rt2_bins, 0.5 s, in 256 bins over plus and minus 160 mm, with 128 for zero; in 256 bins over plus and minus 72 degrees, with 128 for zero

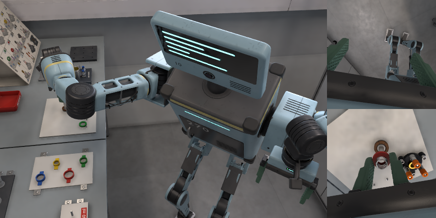R 240 -644 81, -1 0 -100, -92 -40 1, 28. L 319 292 244, 0 0 -100, 0 -100 0, 110. Base. Camera 909 260 951, -65 -38 -66, -53 85 3

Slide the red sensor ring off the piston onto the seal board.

0 125 122 128 128 128 128 252 128 128 128 128 128 128 0 128 128 128
